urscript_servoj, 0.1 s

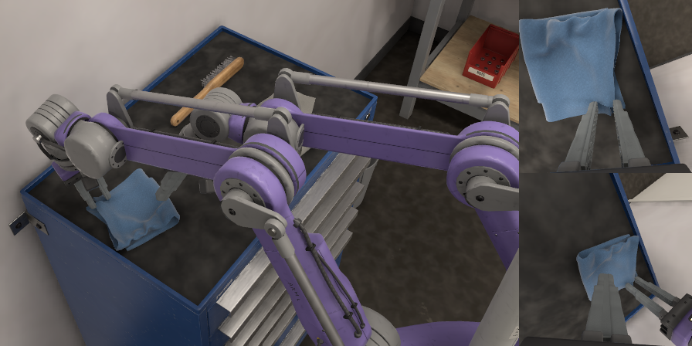R joints -58 35 99 7 63 49, 347 442 1047, 10 44 -89, -12 90 43, 0. L joints 47 31 107 11 90 -20, 405 570 986, 7 -13 -99, -46 88 -15, 22. Torso joints 332. Camera -391 416 1974, 63 -13 -77, -18 -98 2
servoj([-1.0043, 0.6085, 1.7197, 0.1174, 1.0993, 0.8575]) # right
rq_move(255) # right
servoj([0.8228, 0.5423, 1.8694, 0.1917, 1.5743, -0.3482]) # left
rq_move(184) # left
set_torso([0.332])

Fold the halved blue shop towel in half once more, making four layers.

servoj([-1.0035, 0.6104, 1.7180, 0.1193, 1.1013, 0.8559]) # right
servoj([0.8212, 0.5468, 1.8819, 0.1918, 1.5746, -0.3467]) # left
